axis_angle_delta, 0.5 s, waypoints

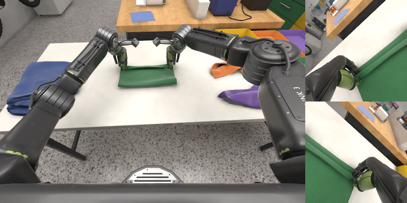R 674 -95 36, -10 -1 -100, 99 9 -10, 8, tips 15 35 124, 21 58 125, 4 59 125, -13 58 122, -28 59 109. L 661 155 37, -10 0 -99, -99 1 10, 10, tips 15 -35 124, 21 -59 125, 4 -59 125, -12 -56 121, -28 -60 109. Base. Head 0 55. Camera 96 0 507, 57 0 -82, 0 -100 0

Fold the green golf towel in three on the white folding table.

right position: 0.9 0.2 0.1; rotation: 0.08 -1.00 0.00 7.3; gripper: 4.1; thumb: 0.0 -1.6 0.0; index: 0.0 1.6 0.0; middle: 0.0 1.5 0.0; ring: 0.0 1.7 0.0; little: 0.1 1.7 0.0
left position: 1.0 -0.1 0.3; rotation: -0.03 -1.00 0.05 8.0; gripper: 4.2; thumb: -0.1 1.6 0.0; index: -0.1 -1.7 0.0; middle: 0.0 -1.6 0.0; ring: 0.0 -2.0 0.0; little: 0.0 -1.7 0.0
base: 0.0 0.0 0.0
